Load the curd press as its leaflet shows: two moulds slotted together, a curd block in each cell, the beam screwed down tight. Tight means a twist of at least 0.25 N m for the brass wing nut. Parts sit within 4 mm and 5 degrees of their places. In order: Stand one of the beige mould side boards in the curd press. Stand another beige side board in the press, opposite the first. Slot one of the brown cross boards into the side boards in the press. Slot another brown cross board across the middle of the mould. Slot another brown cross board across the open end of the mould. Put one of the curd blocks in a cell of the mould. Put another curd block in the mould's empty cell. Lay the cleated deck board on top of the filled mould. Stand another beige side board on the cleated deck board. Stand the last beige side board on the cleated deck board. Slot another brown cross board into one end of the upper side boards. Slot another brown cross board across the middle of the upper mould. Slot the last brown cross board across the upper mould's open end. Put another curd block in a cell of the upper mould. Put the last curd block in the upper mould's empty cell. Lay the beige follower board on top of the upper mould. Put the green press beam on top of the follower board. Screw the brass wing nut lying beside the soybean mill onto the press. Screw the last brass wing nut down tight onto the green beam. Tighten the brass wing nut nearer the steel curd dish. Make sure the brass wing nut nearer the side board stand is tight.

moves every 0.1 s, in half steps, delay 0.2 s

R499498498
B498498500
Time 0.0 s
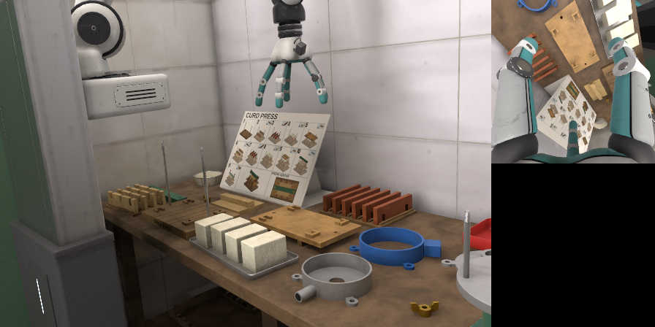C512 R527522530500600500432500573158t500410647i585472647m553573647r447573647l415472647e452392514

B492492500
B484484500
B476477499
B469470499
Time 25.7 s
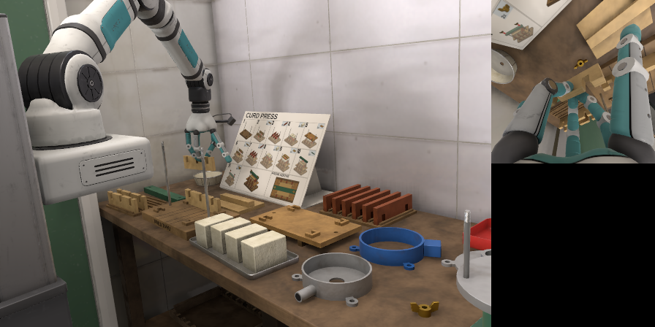C512 R458569605494600502421497439008t500487646i600467640m507509645r493509646l411471645e437452524

R504556516
R503552505
R500548500501500498500t500522485m498484492r503483490
R501538498
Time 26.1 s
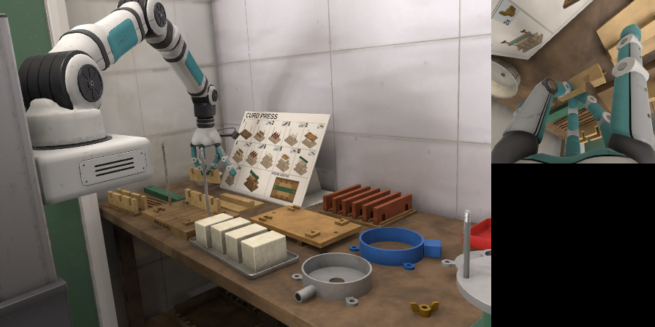C512 R460584615495600503421497439008t500487646i600467640m507509645r493509646l411471645e439466531

R499528498
R501518496
R501514496502500501500
hold
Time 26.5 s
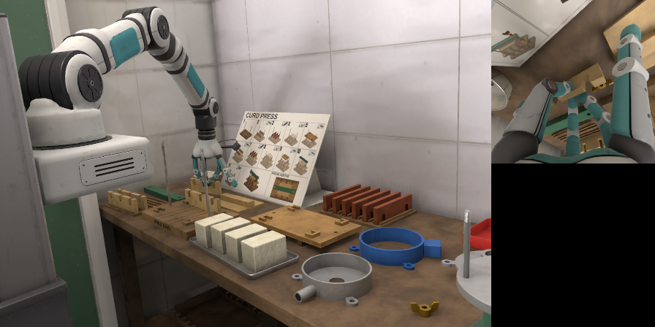C512 R460593616495600502421498439008t500487646i600467640m507509646r493509646l411471645e439472533

R499500498
hold
hold
Rt500517489m498488494r502488493
Rt500506497m500496498r501496498
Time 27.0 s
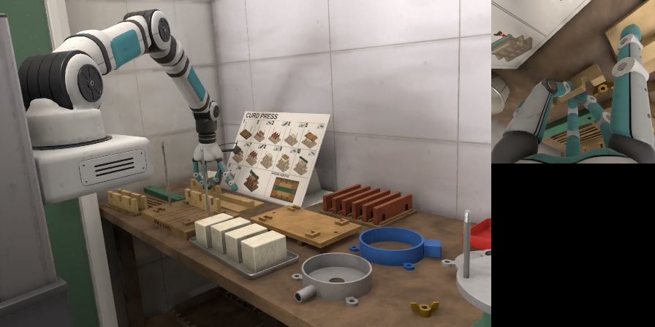C512 R460595616495600503421498439008t500487646i600467640m507509646r493509646l411471645e439474534

Rt500499500m501500500r500501500
Rm501501500
Rt500500499r499501500
Rt500500499
Rt500498499m502502499r498502499
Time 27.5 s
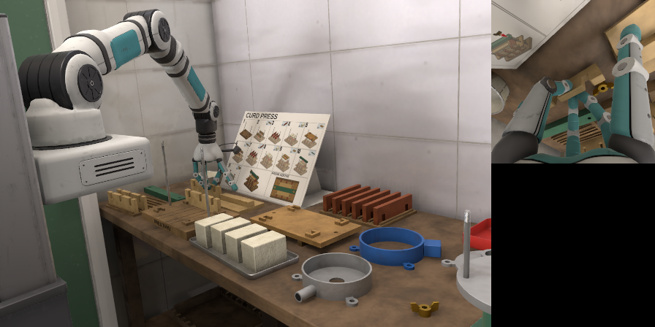C512 R460595616495600503421498439012t500484647i600467640m508511646r493511646l411471645e439474534

Rt500494500i504499497m505506500r495506500l492498496
Rt500491499i508497493m507509500r494508500l485495491
Rt500494500m505507501r495507501l484495490
Ri506498495r497504501l485495490
Rl489497492
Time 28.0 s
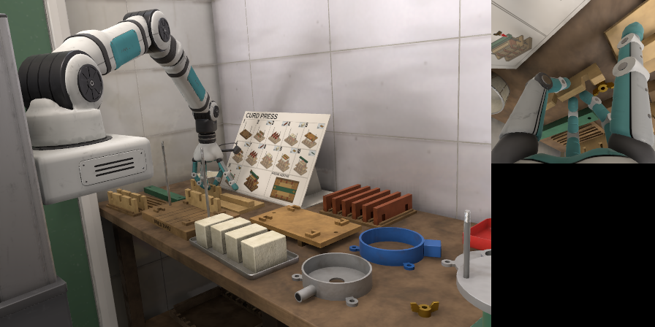C512 R460595616495600503421498439027t500477646i603467638m513517646r488517645l402468640e439474534

hold
Ri509497492l497499497
hold
hold
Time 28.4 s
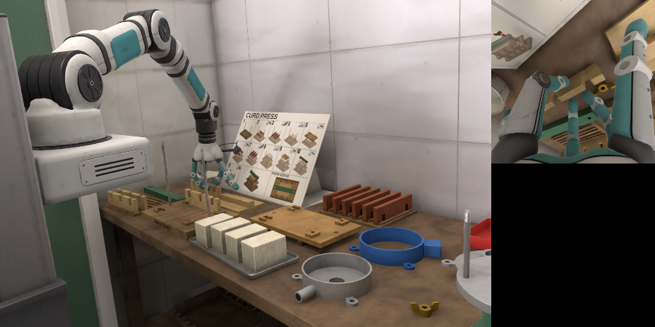C512 R460595616495600503421498439031t500476646i605466636m514519646r486519646l388464630e439474534

R501496496l497499497
R501486496
R501474496
R501466498i501500499
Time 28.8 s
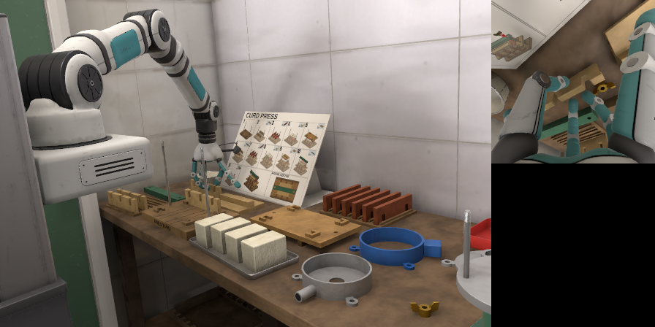C512 R460595615495600503421498439031t500476646i612463630m514519646r486519646l390464632e439473534

R501462498
R501464496
R501470496
R501484496
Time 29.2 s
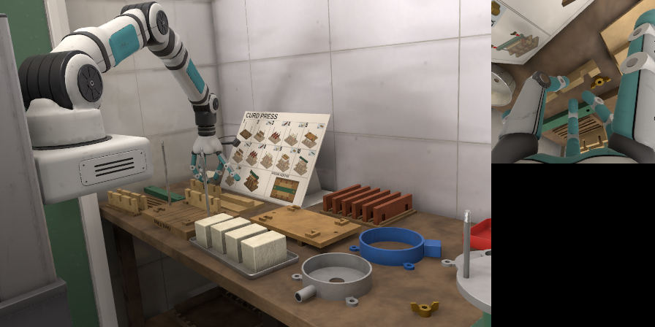C512 R461588615495600503421498439031t500476646i611464630m514519646r486519646l388464630e439469532

R501492498
hold
hold
R498504499497500495500t500501500m499499500r501499500l499500499
R495510503496500491500t500504500m497497500r503497500
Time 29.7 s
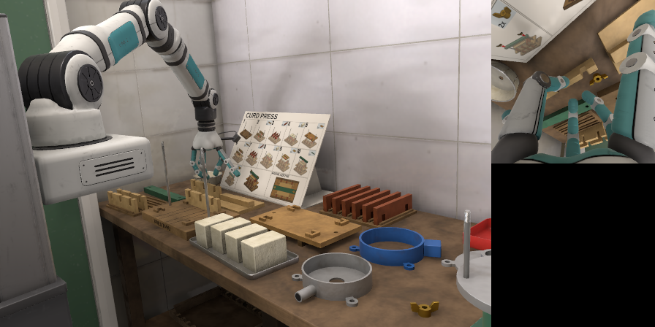C512 R461585615495600503421498439031t500476646i611464631m514519646r486519646l388464630e439467531

R495514503496500493500t500504500
R498514499497500495500t500504500m497496500r503496500
R501508498t500502499m499498499r501498499
Rt500509496i499500500m495494496r504493496l500500499
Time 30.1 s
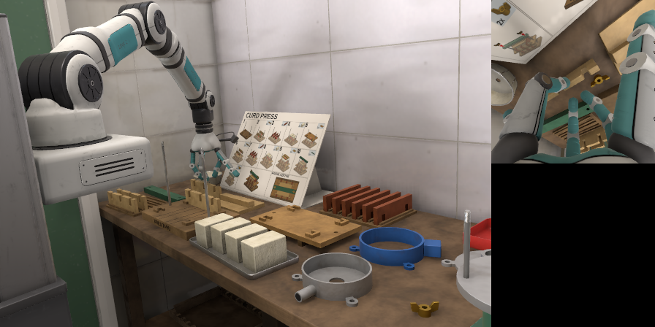C512 R460588616500600501421500439026t500479646i611464631m512517646r488517646l389464631e437470533

Rt500502500i502499498m499499500r500499500l498499498
R499498496t500505498i501500499m497496498r503496498l498499498
R499500496t500510494i499500500m494492495r506492495l501500500
R499510496t500498501i502499497m501501501r499502501l497499497
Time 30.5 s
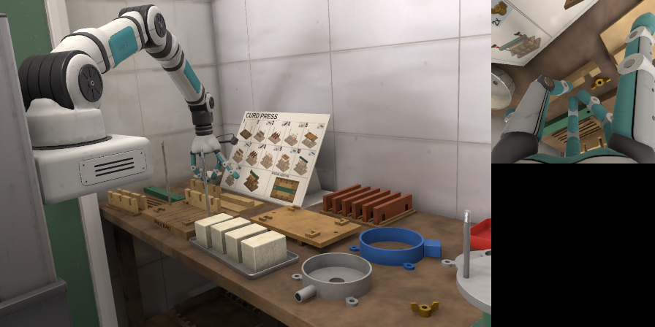C512 R460589616501600500421501439014t500485644i609464633m509513644r491512644l391465633e437471533

R499522496499500502500t500501500i502499498m499499500r501499500l498500498
R501526498t500492505i506498495m503505504r497506504l494498495
R501524498l497499498
R501512498r498503502
